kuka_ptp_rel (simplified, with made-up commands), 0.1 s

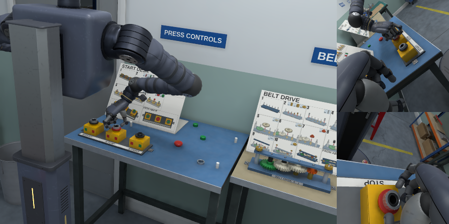R joints 55 27 -91 96 94 -68 -83, 327 -26 60, 0 0 -100, -81 58 0, 29, tips 16 16 107, 16 78 107, 6 44 74, -10 40 66, -21 39 59. L joints 32 72 -48 86 129 -81 -102, 398 359 171, -5 -25 -97, 16 95 -26, 19, tips 15 -23 125, 15 -70 125, 6 -43 74, -10 -41 66, -22 -39 59. Torso joints 789. Camera -843 -676 700, 88 30 -38, 36 -93 8

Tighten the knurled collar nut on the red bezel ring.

R: PTP_REL {A1 1.39, A2 -1.95, A3 -1.70, A4 -1.67, A5 1.17, A6 -2.56, A7 -5.06}
R: GRIP(29.7)
L: PTP_REL {A1 -0.03, A2 -0.06, A3 -0.02, A4 -0.08, A5 -0.03, A6 0.01, A7 -0.07}
L: GRIP(19.2)
